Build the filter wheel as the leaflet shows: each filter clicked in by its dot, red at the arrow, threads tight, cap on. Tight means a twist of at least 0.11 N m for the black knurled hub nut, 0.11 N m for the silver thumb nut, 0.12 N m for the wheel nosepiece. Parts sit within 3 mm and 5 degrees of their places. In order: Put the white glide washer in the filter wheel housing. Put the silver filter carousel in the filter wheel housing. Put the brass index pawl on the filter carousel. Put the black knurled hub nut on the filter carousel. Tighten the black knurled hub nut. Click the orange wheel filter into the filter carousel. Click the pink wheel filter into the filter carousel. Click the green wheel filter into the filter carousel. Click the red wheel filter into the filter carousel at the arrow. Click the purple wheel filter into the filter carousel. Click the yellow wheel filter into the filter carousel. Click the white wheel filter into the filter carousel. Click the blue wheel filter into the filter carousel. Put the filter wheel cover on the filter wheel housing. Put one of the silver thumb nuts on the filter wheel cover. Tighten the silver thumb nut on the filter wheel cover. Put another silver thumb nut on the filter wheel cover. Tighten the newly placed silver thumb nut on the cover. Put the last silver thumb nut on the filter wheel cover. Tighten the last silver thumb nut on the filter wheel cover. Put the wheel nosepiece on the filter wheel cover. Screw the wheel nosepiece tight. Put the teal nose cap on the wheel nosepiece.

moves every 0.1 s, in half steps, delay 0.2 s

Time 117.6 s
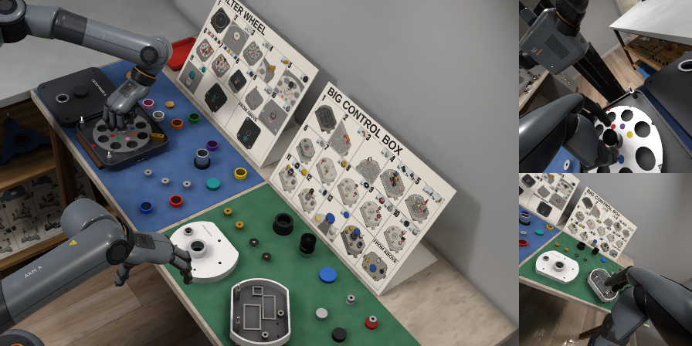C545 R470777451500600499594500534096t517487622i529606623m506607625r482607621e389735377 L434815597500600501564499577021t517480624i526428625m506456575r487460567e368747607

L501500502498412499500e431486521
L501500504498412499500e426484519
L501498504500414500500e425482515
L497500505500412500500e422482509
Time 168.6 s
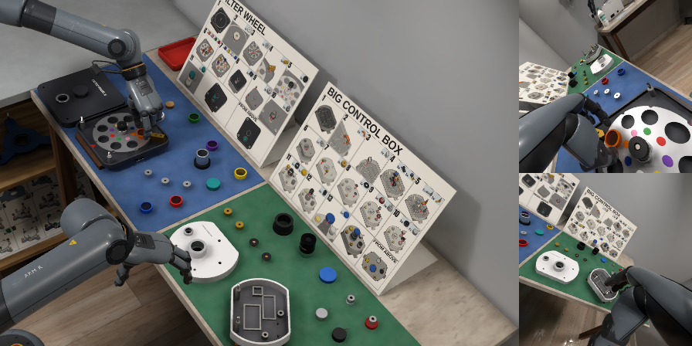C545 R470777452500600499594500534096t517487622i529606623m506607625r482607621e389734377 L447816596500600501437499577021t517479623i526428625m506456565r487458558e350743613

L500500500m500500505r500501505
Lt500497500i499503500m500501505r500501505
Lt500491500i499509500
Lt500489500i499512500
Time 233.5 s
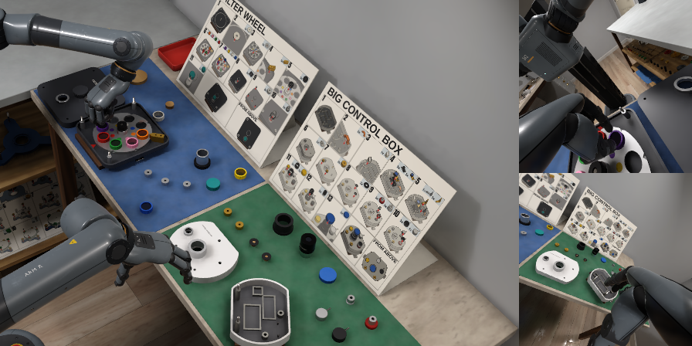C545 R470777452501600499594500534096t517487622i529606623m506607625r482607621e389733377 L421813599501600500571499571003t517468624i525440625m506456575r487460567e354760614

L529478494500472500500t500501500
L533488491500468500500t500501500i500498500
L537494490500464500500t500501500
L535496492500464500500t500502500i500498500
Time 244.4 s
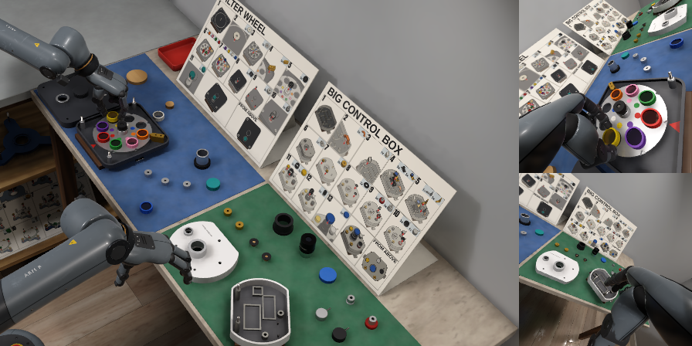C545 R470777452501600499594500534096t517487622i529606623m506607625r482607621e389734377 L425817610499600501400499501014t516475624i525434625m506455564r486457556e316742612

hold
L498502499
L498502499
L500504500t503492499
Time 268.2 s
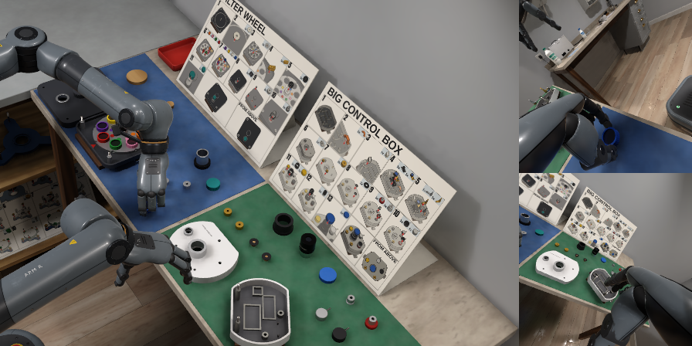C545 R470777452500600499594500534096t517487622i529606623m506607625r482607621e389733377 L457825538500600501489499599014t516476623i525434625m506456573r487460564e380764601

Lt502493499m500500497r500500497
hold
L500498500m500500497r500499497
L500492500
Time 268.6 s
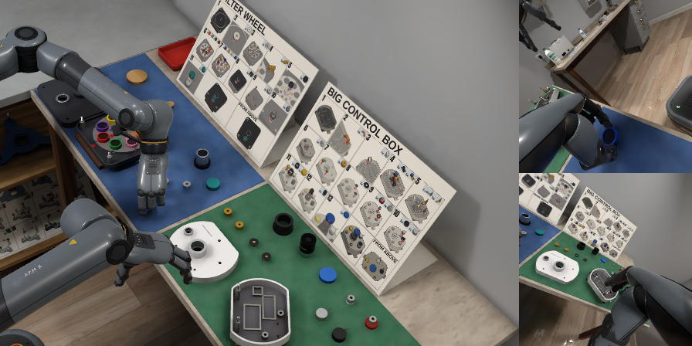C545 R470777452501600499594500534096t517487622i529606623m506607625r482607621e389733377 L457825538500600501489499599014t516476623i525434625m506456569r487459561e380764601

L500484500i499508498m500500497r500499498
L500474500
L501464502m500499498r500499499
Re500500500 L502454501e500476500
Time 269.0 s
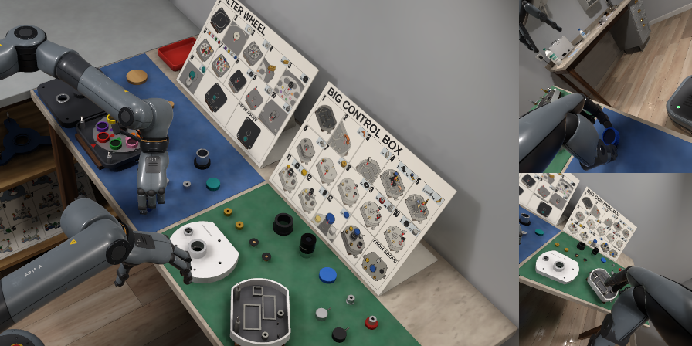C545 R470777452500600499594500534096t517487622i529606623m506607625r482607621e389733377 L457823538500600501489499599014t516476623i525434625m506456566r487458558e380763601

L502444501e500474500
L498438515500504500500e495474504
L493442535498508501500e488476508
Re500502500 L490464561498512501500
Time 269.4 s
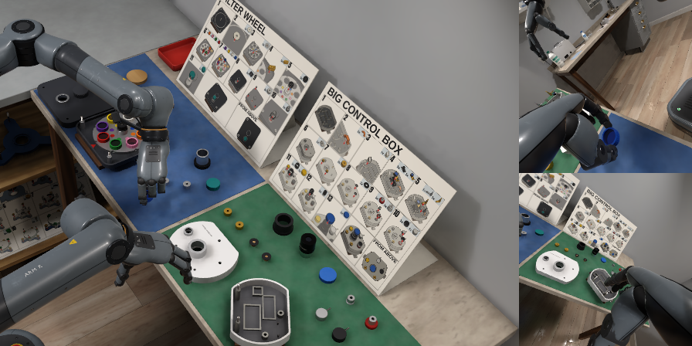C545 R470777452501600499594500534096t517487622i529606623m506607625r482607621e389733377 L457814538500600501489499599015t516476623i525434625m506455564r486457557e379759602

L488490576500516500500
L487500580500518500500
L487500578501518502500
L487496578501516502500
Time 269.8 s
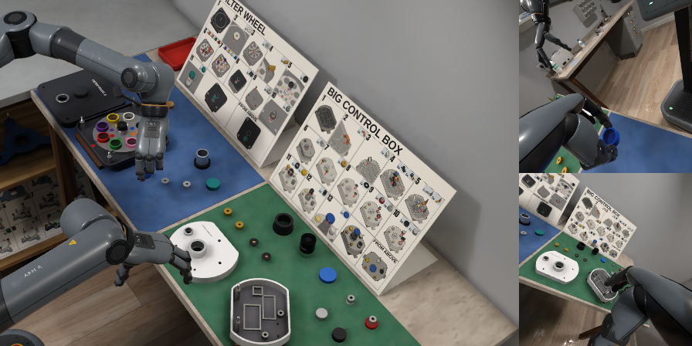C545 R470777451501600499594500534096t517487622i529606623m506607625r482607621e389733377 L455805550501600501498499600015t516476623i525434625m506455564r486457557e376756604

L484498577501516502500
L485500579500518500500
L485502581502518499500
L487502580502516501500e498496501
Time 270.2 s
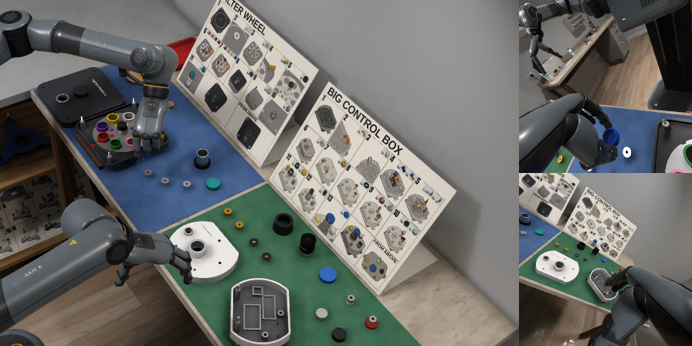C545 R470777451500600499594500534096t517487622i529606623m506607625r482607621e389733377 L452805567500600500510500599015t516476623i525434625m506455564r486457557e372757606

L487502580501516502500e499494498
L488498576500516500500
L488498574502516499500
L488500570502516501500
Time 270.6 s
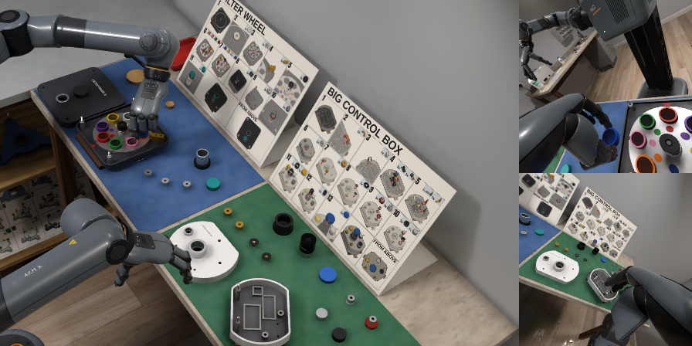C545 R470777452501600499594500534096t517487622i529606623m506607625r482607621e389734377 L449806585501600500523500597015t516476623i525434625m506455564r486457557e371757607

L492506560501514502500
L494520545502510501500
L495532533502506499500
L495536518
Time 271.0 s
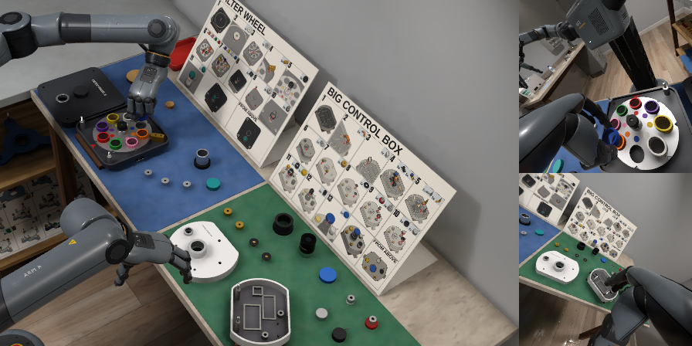C545 R470777452501600499594500534096t517487622i529606623m506607625r482607621e389734377 L446806600501600500534500594015t516476623i525434625m506455564r486457557e373758606

L496536507e501508502
L499532502
L500524500
L498518501
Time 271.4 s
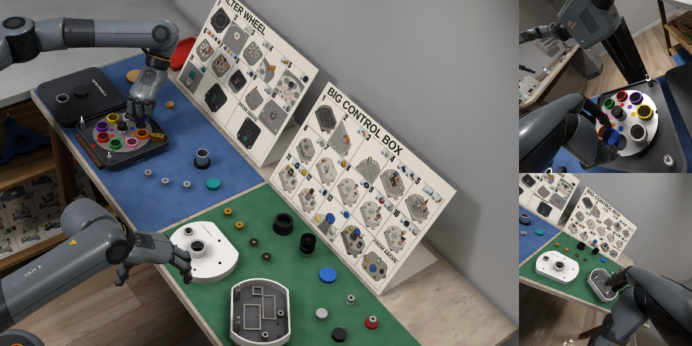C545 R470777452501600499594500534096t517487622i529606623m506607625r482607621e389734377 L445813604501600501537499593015t516476623i525434625m506455564r486457557e374761606

L499510502
L501504502
hold
hold
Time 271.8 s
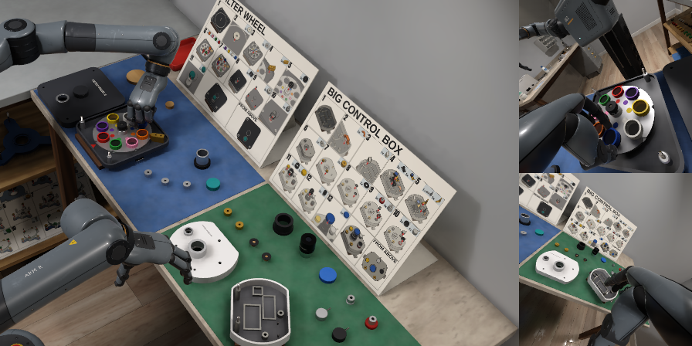C545 R470777452500600499594500534096t517487622i529606623m506607625r482607621e389734377 L445817605501600501537499593015t516476623i525434625m506455564r486457557e374762606

L499500498
L498498499
L498498499
hold
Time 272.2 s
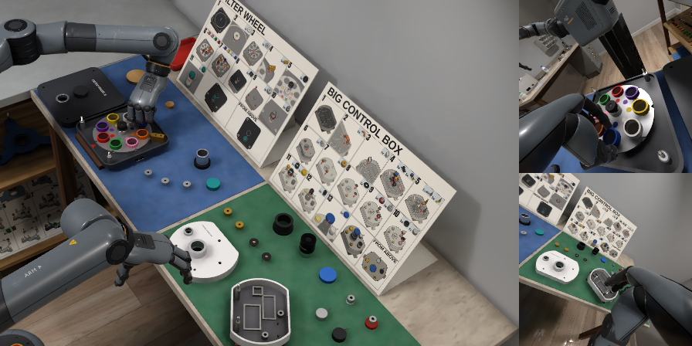C545 R470777452500600499594500534096t517487622i529606623m506607625r482607621e389734377 L445818605501600501537499593015t516476623i525434625m506455564r486457557e374762605

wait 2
L500502500
L498504499
hold
L500502500
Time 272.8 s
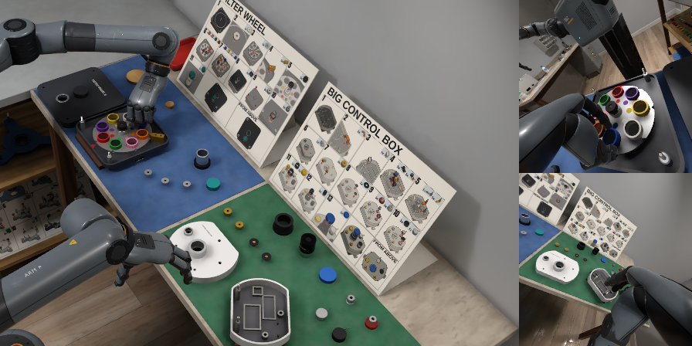C545 R470777452501600499594500534096t517487622i529606623m506607625r482607621e389734377 L445818604501600501537499593015t516476623i525434625m506455564r486457557e373762606

L500502500
hold
L498502501
hold
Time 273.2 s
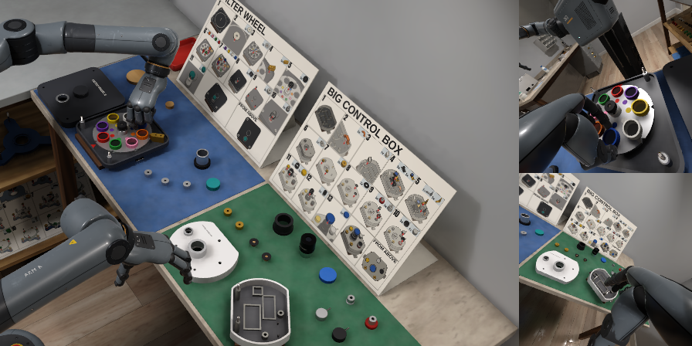C545 R470777452501600499594500534096t517487622i529606623m506607625r482607621e389734377 L445818604501600501537499593015t516476623i525434625m506455564r486457557e373763606

L500502500
hold
hold
Lt501496499i500503499
Lt500499500i500501500
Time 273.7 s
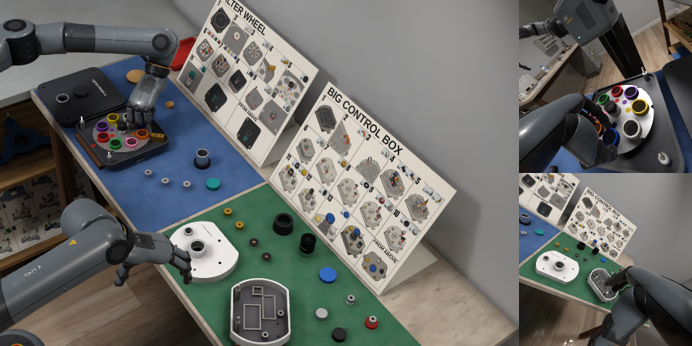C545 R470777451501600499594500534096t517487622i529606623m506607625r482607621e389734377 L445818604501600501537499593015t516476623i525435625m506455564r486457557e373763606

Lt500501500i500499500
Lt500502500i500498500
Lt500502500i500497500
hold
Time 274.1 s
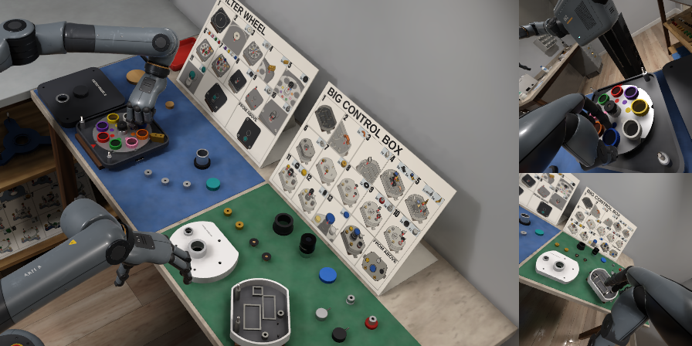C545 R470777451501600499594500534096t517487622i529606623m506607625r482607621e389734377 L445818604501600501537499593017t516478623i525434625m506455564r486457557e373763606

Li500497500
hold
L500498500t500499500i500497501
L500492500i500497501
L500486500t501494500i500503500m500501511r500502510
L500480500
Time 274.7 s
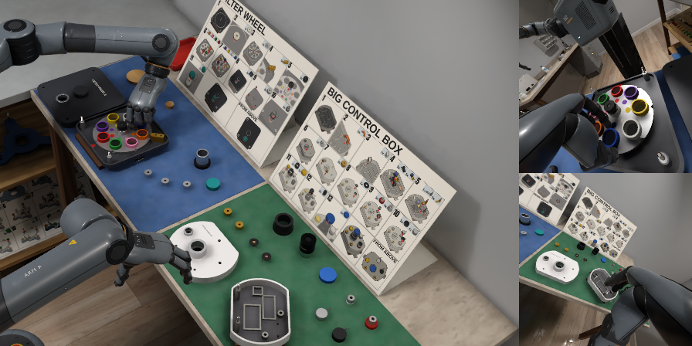C545 R470777452501600499594500534096t517487622i529606623m506607625r482607621e389734377 L445818604501600501537499593019t516479623i526431624m506455564r486457557e373763606

L501484502t501497500r500501507
L501492502t501494499i500506499m500499500r500500499
Lt500493498i499507498m500500497r500500497
Lt500501500i500499500m500500501r500500501
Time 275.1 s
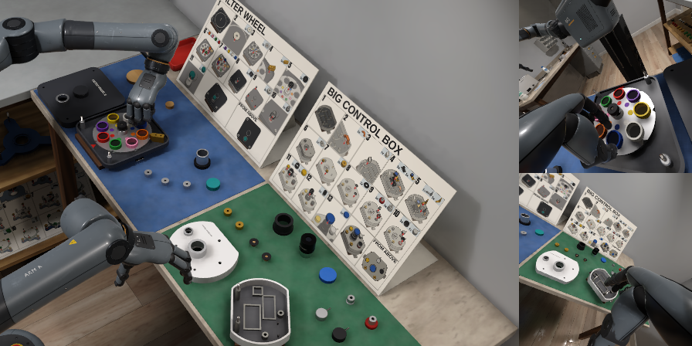C545 R470777452501600499594500534096t517487622i529606623m506607625r482607621e389734377 L445815605501600501537499593013t517474623i525434625m506456574r487460566e373761606

Lt500499500i500501500m500501501r500500501
Lt500500501i500500501m500500502r500500502
Lt500498501i500501501m500500501r500500501
Lt500497501i500502501
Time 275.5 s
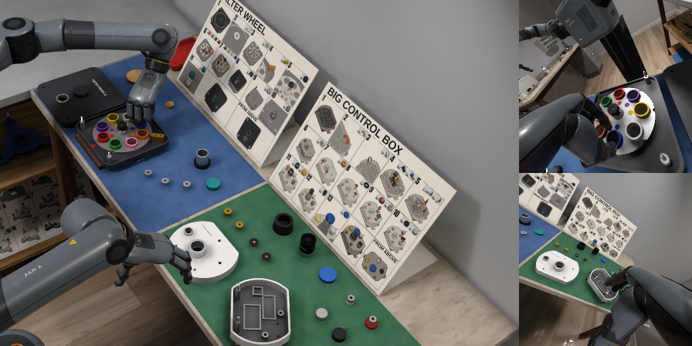C545 R470777452501600499594500534096t517487622i529606623m506607625r482607621e389734377 L445815605501600501537499593007t517471623i525438624m506456574r487460565e373761606

Lt500497500i500502500
Lt500498500
hold
hold
hold
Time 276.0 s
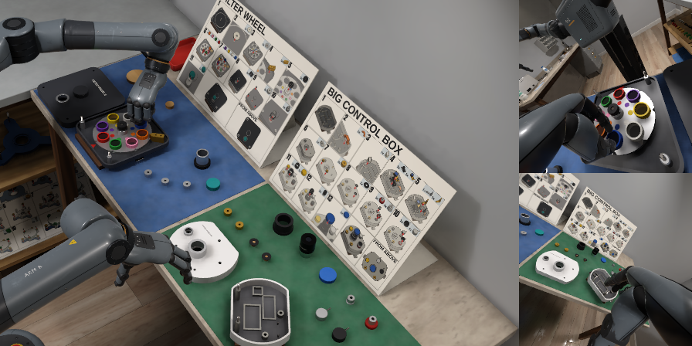C545 R470777452501600499594500534096t517487622i529606623m506607625r482607621e389734377 L445815605501600501537499593003t517467624i525440624m506456575r487460566e373761606

L500504500
L500506500
L502504501
L502502501
L500504500i500500501
L500506500
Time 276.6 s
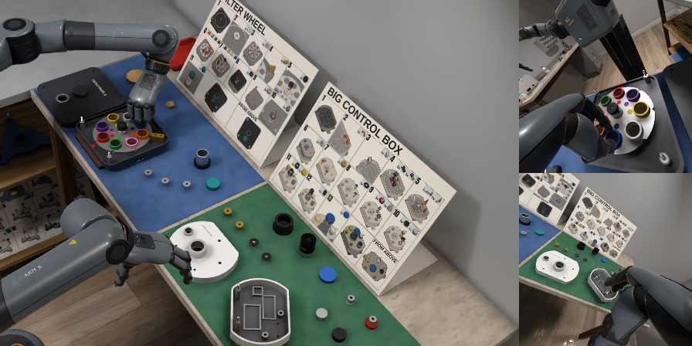C545 R470777452501600499594500534096t517487622i529606623m506607625r482607621e389734377 L445816605501600501537499593003t517467624i525440624m506456575r487460566e374762606

L501506502
L501510502
L501512502i500498500
L501502502
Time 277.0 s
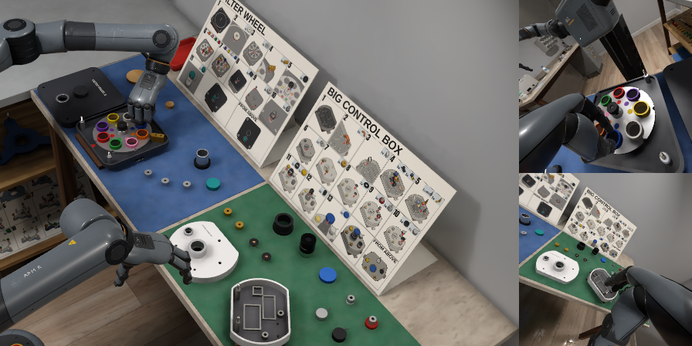C545 R470777451501600499594500534096t517487622i529606623m506607625r482607621e389734377 L445816605501600501537499593002t517467624i525441625m506456575r487460566e374762605

hold
hold
hold
hold
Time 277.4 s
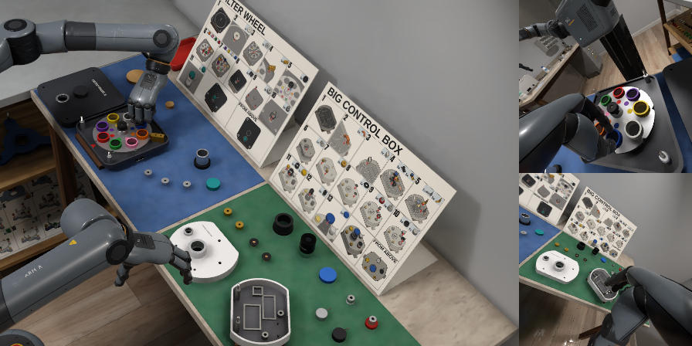C545 R470777452500600499594500534096t517487622i529606623m506607625r482607621e389734377 L445816605501600501537499593003t517467624i525440625m506456575r487460566e374762605

hold
L498492501t499501500i500497501
L498480501t499503500i500495501
L496464501t500504500
L492452502500498500500t500502500i500500499
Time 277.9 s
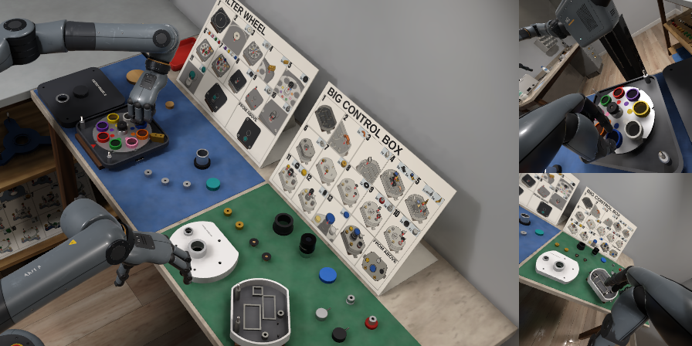C545 R470777452501600499594500534096t517487622i529606623m506607625r482607621e389734377 L445815605501600501537499593003t517467624i525439625m506456575r487460566e374762606

L480450510500488500500t500506500i500496499
L465454522500478500500t500501500i500499500
L453472532500472500500t500506500i500494500
L448490537498468501500t500502500i500498500
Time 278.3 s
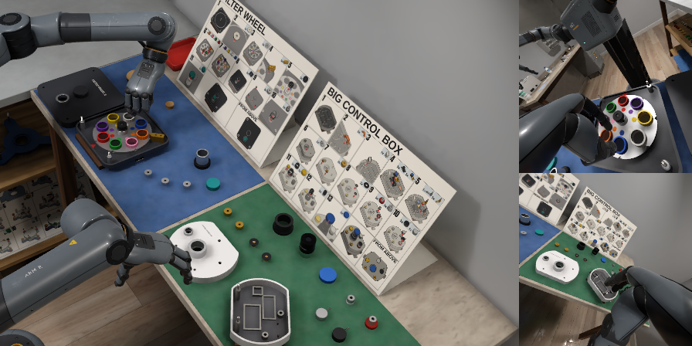C545 R470777451500600499594500534096t517487622i529606623m506607625r482607621e389734377 L443806606501600501533499594009t517471624i525436625m506456575r487460566e370758608

L446500536498464501500t500508500i500493500e422482526
L445502534498464501500t500502500i500499500
L447502534500466500500t500506500i500494500
L451502534500466500500t500501500i500499500
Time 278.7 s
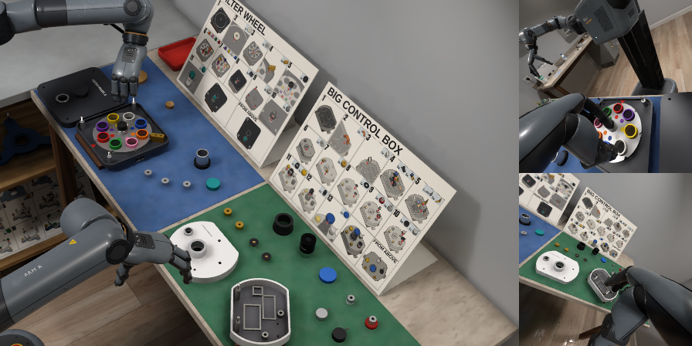C545 R470777452500600499594500534096t517487622i529606623m506607625r482607621e389734377 L432803613501600501510499600017t517477624i526430625m506456575r487460566e355755614

L452502536500464500500t500507500i500494500
L450502537498464501500t500502500i500499500
L448500537498466501500t500506500i500494500
L450498537500466500500t500501500i500499500
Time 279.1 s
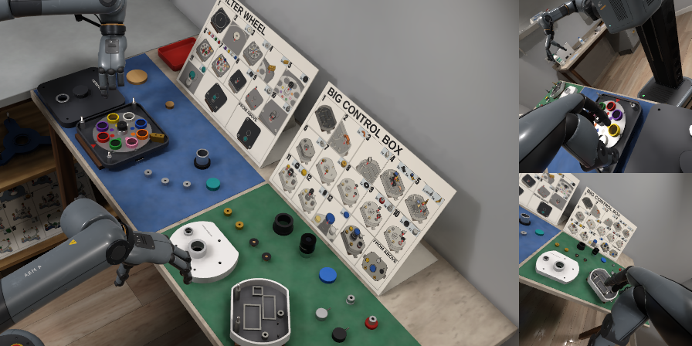C545 R470777452500600499594500534096t517487622i529606623m506607625r482607621e389734377 L421803621500600501483499599024t516481624i526426625m506456575r487460566e339751616

L448496535500464500500t500506500i500494500
L446498536500466500500t500502500i500499500
L448502535500468500500t501507500i501494500
L457508531500470500500t500502500i500498500
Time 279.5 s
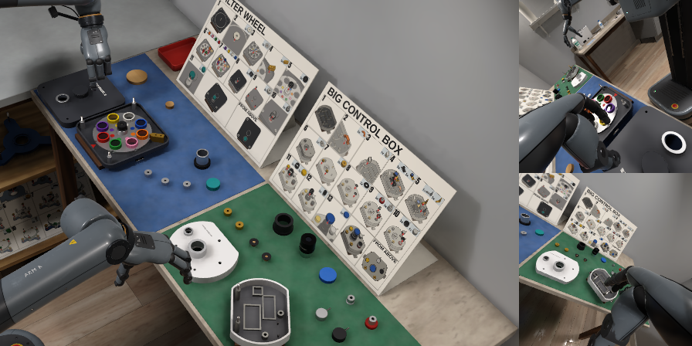C545 R470777452500600499594500534096t517487622i529606623m506607625r482607621e389734377 L410803629500600501458499591030t516486624i526422625m506456575r487460566e325746615

L469518523500478500500t500506500i500493500
L479524514500486500500t500510500i501490500
L490524509t500515500i501485500
L497520503500498500500t500517498i501484499
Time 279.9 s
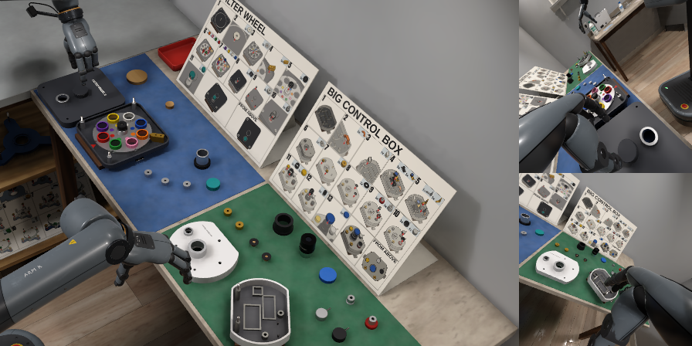C545 R470777452501600499594500534096t517487622i529606623m506607625r482607621e389734377 L400805635500600501439499579038t517491624i527416625m506456575r487460566e315742612

Lt500513498i501488498
hold
hold
L500500500
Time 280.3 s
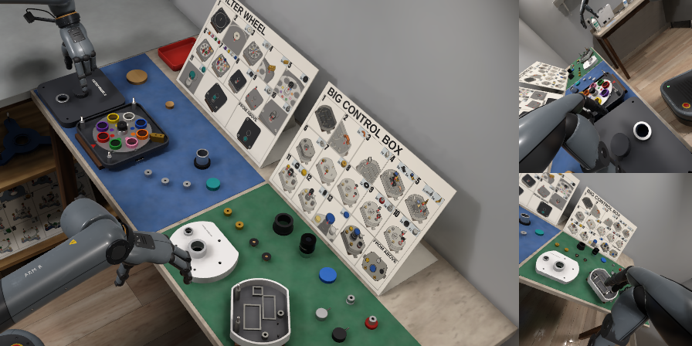C545 R470777452500600499594500534096t517487622i529606623m506607625r482607621e389734377 L399809636500600501437499577067t517510623i529396624m506456575r487460566e315742612

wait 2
Lm500500507
Li500495498m500494525
Lm500470543
Lm500448539
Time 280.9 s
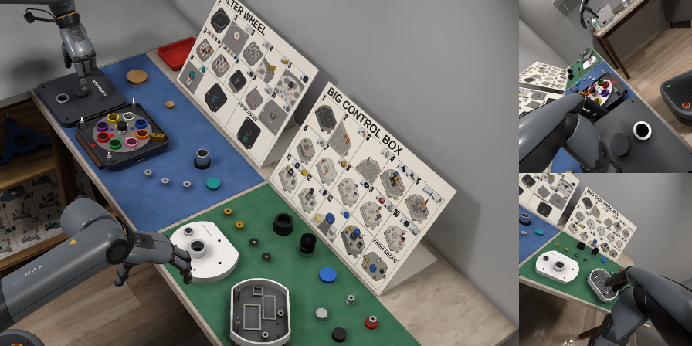C545 R470777452501600499594500534096t517487622i529606623m506607625r482607621e389734377 L399809636500600501437499578069t516513622i529399625m506457577r487460566e315742612

Lm500449521
Lm500465505
Lm500484500
hold
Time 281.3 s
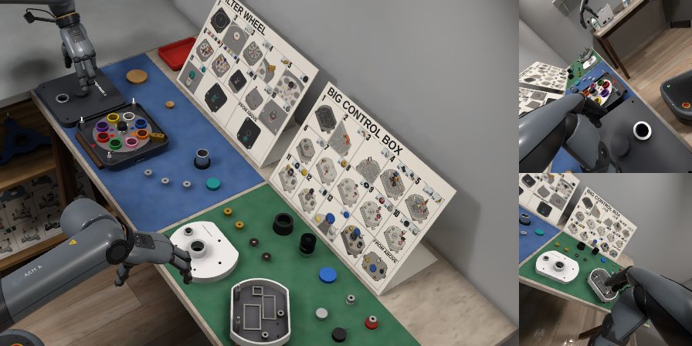C545 R470777452501600499594500534096t517487622i529606623m506607625r482607621e389734377 L399809636500600501437499578093t516513622i529398625m506409625r487460566e315742612

hold
hold
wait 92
Le497510503
hold
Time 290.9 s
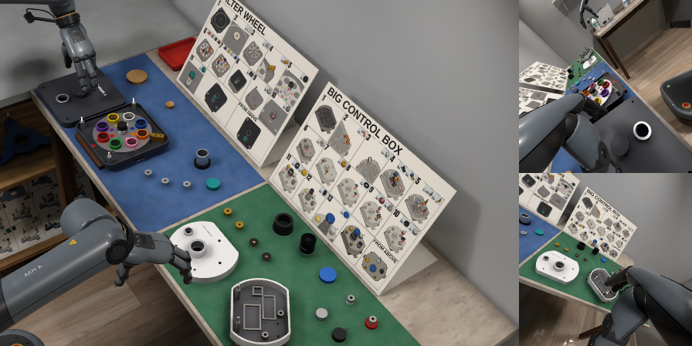C545 R470777452501600499594500534096t517487622i529606623m506607625r482607621e389734377 L399809636500600501437499578096t516513622i529398625m506393625r487460566e315742612

Le497514503
hold
Le497514503
L502498499
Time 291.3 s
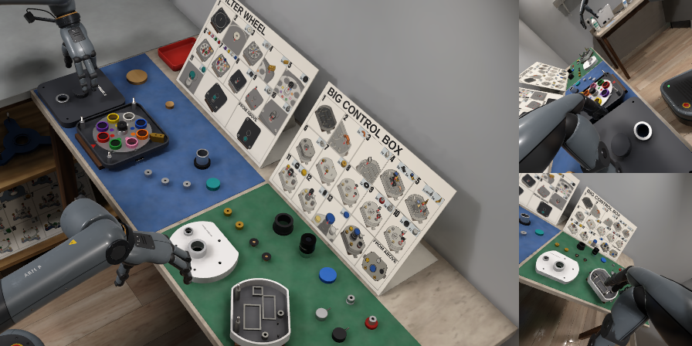C545 R470777452500600499594500534096t517487622i529606623m506607625r482607621e389734377 L399809636500600501437499578096t516513622i529398625m506393625r487460566e314744612

Le493520504
Le491530505
Le491536505
Le491544507
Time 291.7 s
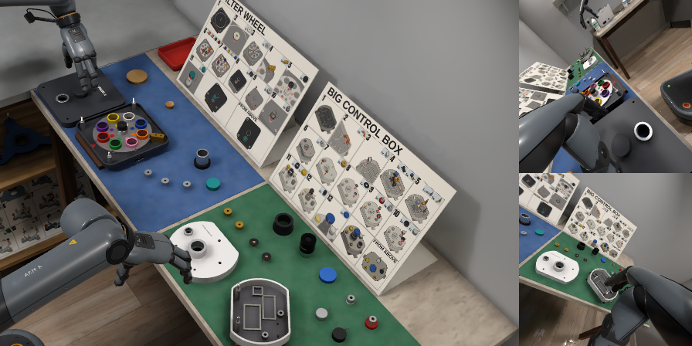C545 R470777452501600499594500534096t517487622i529606623m506607625r482607621e389733377 L399809636500600501437499578096t516513622i529398625m506393625r487460566e313747612

Le492556508
Le493568506
Re502508499 Le499576502
Le504580501
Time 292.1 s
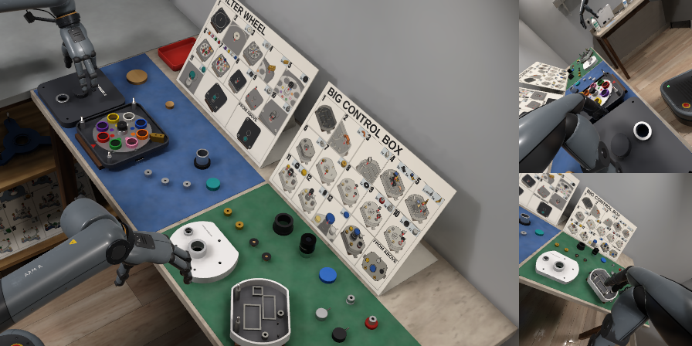C545 R470777452501600499594500534096t517487622i529606623m506607625r482607621e389733377 L399809636500600501437499578096t516513622i529398625m506393625r487460566e311756614

Le510580497
Le512558497
hold
hold
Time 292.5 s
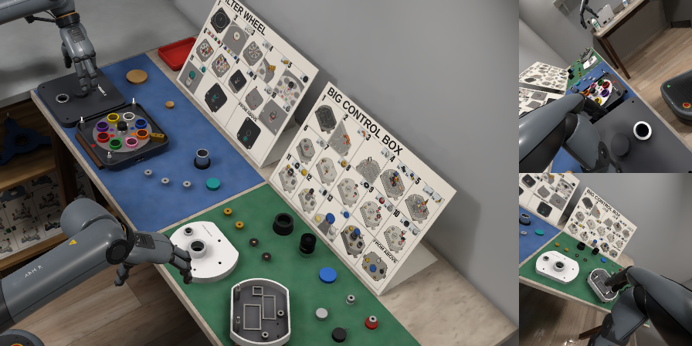C545 R470777452500600499594500534096t517487622i529606623m506607625r482607621e389734377 L399809636500600501437499577096t516513622i529398625m506393625r487460566e311773614

hold
hold
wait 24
L501504502t500494502i500499500m500501500
L499510502t500491502i500504500m500507500
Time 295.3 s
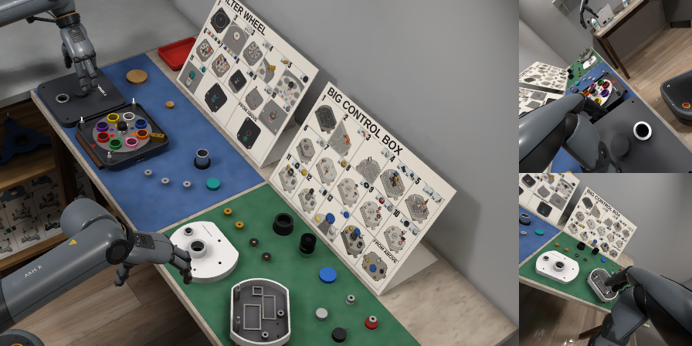C545 R470777452501600499594500534096t517487622i529606623m506607625r482607621e389734377 L399809636500600501437499578096t516513622i529398625m506393625r487460566e312776613

L499518502t500490501i499509500m500512500
L499524502t500491500i499511499m500512500
L499528502t500490500i499510499m500512500
L500528500t500497500i500499500m500502500
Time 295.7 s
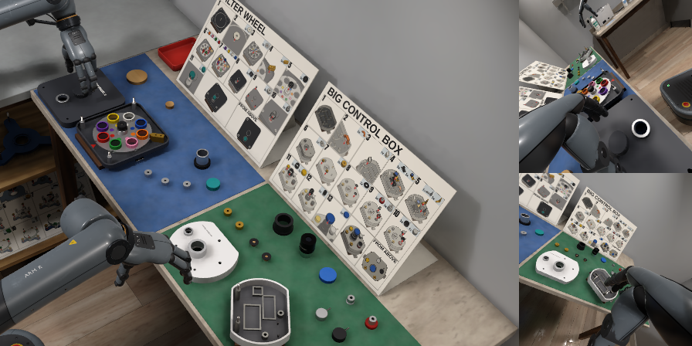C545 R470777452501600499594500534096t517487622i529606623m506607625r482607621e389734377 L399812637500600501437499578082t517503624i528406625m506403625r487460566e312777613

L502526499t500491501i500503501m500505500r500500498
L502522499t500495500i499505500m500504500r500500501
L502516499m500505500r500500501
L500512500t500498500m500505500
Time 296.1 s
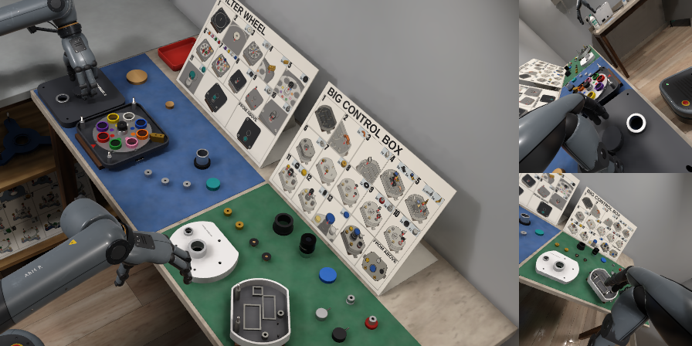C545 R470777452501600499594500534096t517487622i529606623m506607625r482607621e389734377 L399818637500600501437499578067t517494624i527411625m506411625r487460565e312779613

L500508500t500497500i500504500m500505500
L500506500t500497500m500504500
Lt500497500
Li500502500m500502500
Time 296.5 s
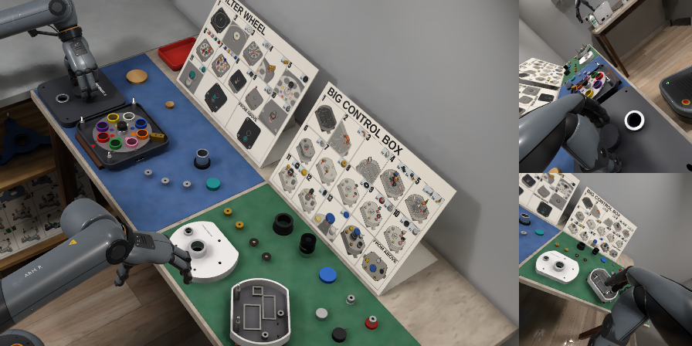C545 R470777452501600499594500534096t517487622i529606623m506607625r482607621e389734377 L399820637500600501437499578056t517490624i527417625m506417625r487460567e312781613

Lt500494500i500504500m500504500r500500497
Lt500500499i500501500m500501500r500501500
Lt500501500i500499500m500499500r500500501
Lt500502500
Lt500497500i500503500m500503500
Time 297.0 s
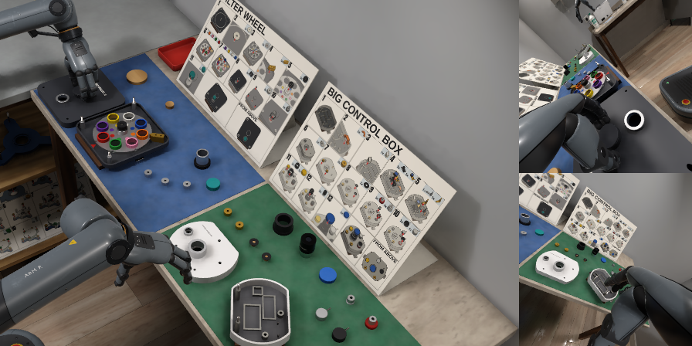C545 R470777452501600499594500534096t517487622i529606623m506607625r482607621e389734377 L399821637500600501437499578049t517486624i526421625m506420625r487460566e312781612

L499500498t500491500i499509500m500510500
L499500496t500488500i499511500m500512500
Lt500496500i500502500m500501500r500500499
Lt501490498i500504499m500502498r500500497
Lt502480495i499508498m500506497
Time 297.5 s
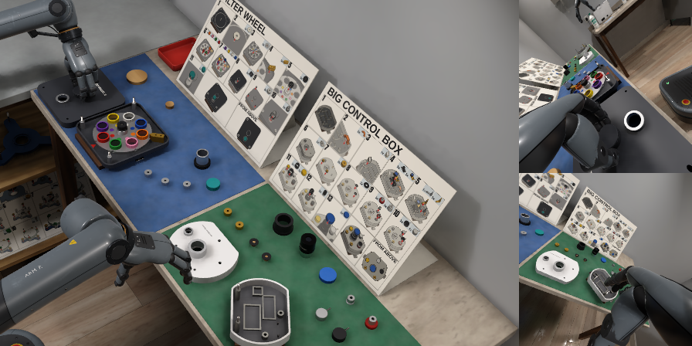C545 R470777452501600499594500534096t517487622i529606623m506607625r482607621e389734377 L399821637500600501437499578037t517481624i526426625m506428625r487460567e312781612

Lt502476493i499511497m500510496r500500497
Lt502478494m500509497r500500497
Lt502476494i499515497m500512497r500500497
Lr500500497
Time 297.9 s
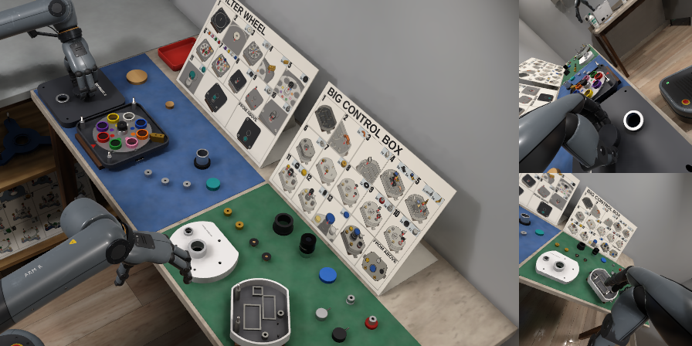C545 R470777452501600499594500534096t517487622i529606623m506607625r482607621e389734377 L399821637500600501437499577034t517478623i526427625m506428624r487460564e312781612

Lt503475493r500500497
hold
Lr500499497
L500498500
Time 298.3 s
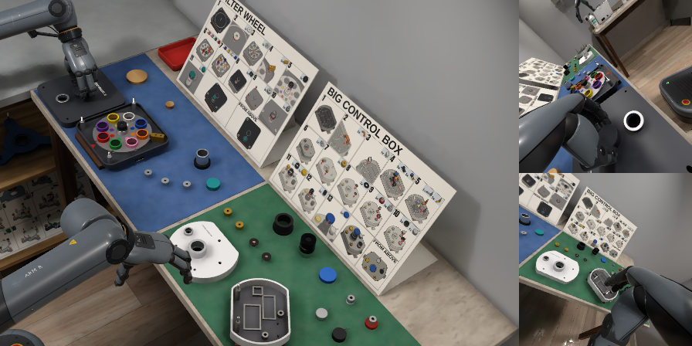C545 R470777452501600499594500534096t517487622i529606623m506607625r482607621e389734377 L399821637500600501437499577034t516479623i526428625m506429624r487460560e312781612

L500494500
L500490500r500499499
L500486500
L498482501
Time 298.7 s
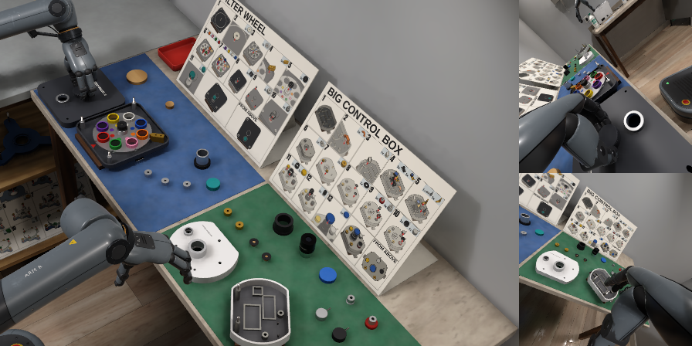C545 R470777452500600499594500534096t517487622i529606623m506607625r482607621e389734377 L399821637500600501437499578034t517478623i526427625m506429624r487459557e312781612

L500478500
L499478498
L499482498
L499488498
